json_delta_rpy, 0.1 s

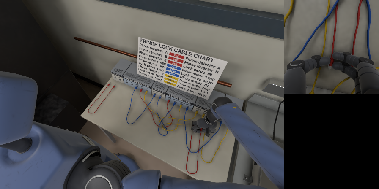R 590 -508 1, 0 1 -100, -21 98 1, 4, tips 0 -15 157, 15 11 159, -15 13 159. Base. Camera 135 -369 1001, 45 31 -84, 47 -88 -7

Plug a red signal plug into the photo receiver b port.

{"arm": {"position": {"x": -0.1, "y": 0.1, "z": 0.7}, "grip": 0.00, "middle": {"middle_x": 0.0, "middle_y": -1.0, "middle_z": -0.6}}}
